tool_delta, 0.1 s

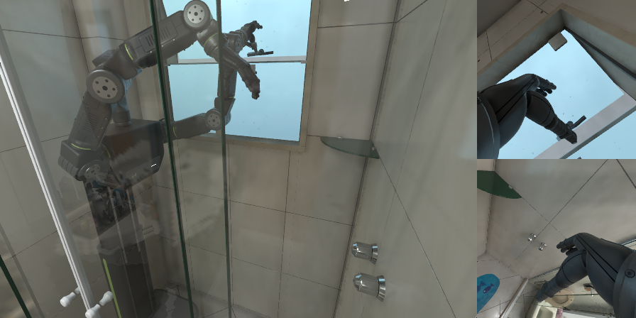R -1 65 637, 0 100 0, 93 0 -37, 81, tips 13 -10 103, 18 89 104, 3 89 105, -11 90 102, -24 88 86. L 85 -115 1115, 49 34 80, -18 94 -29, 81, tips 12 11 103, 18 -89 104, 3 -90 105, -11 -90 102, -24 -88 86. Camera 1685, 0 37 93, 100 1 0

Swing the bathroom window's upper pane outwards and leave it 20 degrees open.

done
